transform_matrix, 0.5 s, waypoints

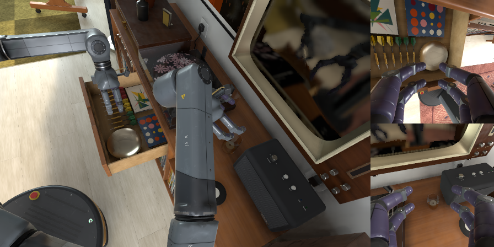R 603 -605 409, 42 -68 -61, -85 -52 0, 89, tips 22 -54 176, 22 54 176, -22 54 176, -22 -55 176. L 590 -148 209, -26 -24 -93, -66 -66 36, 28, tips 22 24 176, 22 -24 176, -22 -24 176, -22 24 176. Camera 155 -528 965, 54 8 -84, 35 -93 14
right matrix: 0.318 -0.852 0.417 0.603 -0.518 -0.524 -0.676 -0.605 0.794 -0.001 -0.608 0.409; gripper: 0.089; thumb: 0.022 -0.054 0.176; index: 0.022 0.054 0.176; middle: -0.022 0.054 0.176; ring: -0.022 -0.055 0.176
left matrix: 0.705 -0.661 -0.259 0.590 -0.709 -0.661 -0.244 -0.148 -0.010 0.355 -0.935 0.209; gripper: 0.028; thumb: 0.022 0.024 0.176; index: 0.022 -0.024 0.176; middle: -0.022 -0.024 0.176; ring: -0.022 0.024 0.176

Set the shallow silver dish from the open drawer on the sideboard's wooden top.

right matrix: 0.322 -0.854 0.409 0.606 -0.525 -0.521 -0.673 -0.608 0.788 0.002 -0.616 0.411; gripper: 0.090; index: 0.022 0.055 0.176; middle: -0.022 0.055 0.176
left matrix: 0.710 -0.661 -0.242 0.590 -0.704 -0.667 -0.244 -0.143 0.000 0.344 -0.939 0.203; ring: -0.022 0.025 0.176
